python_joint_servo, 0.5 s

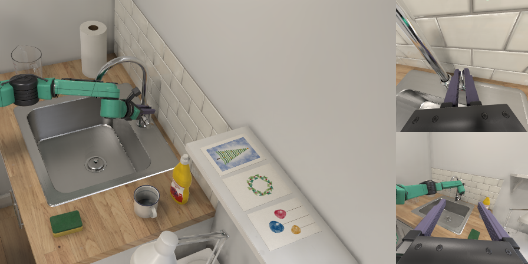R joints 25 40 0 144 -91 58 -5, 319 13 1279, 39 92 -7, 92 -38 4, 80. L joints 77 56 -65 42 -154 57 59, 597 641 1046, 37 77 -51, 89 -46 -5, 11. Torso joints 804. Camera 1007 -628 2261, -12 71 -70, 95 29 13
right.servo_j([0.438, 0.694, -0.002, 2.515, -1.591, 1.020, -0.094])
right.gripper.move(0.080)
left.servo_j([1.338, 0.979, -1.141, 0.727, -2.696, 0.990, 1.032])
left.gripper.move(0.011)
torso.move(0.804)

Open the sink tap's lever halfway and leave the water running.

right.servo_j([0.437, 0.695, 0.001, 2.519, -1.591, 1.020, -0.091])
left.servo_j([1.346, 1.088, -1.249, 0.933, -2.638, 1.069, 1.249])
left.gripper.move(0.008)
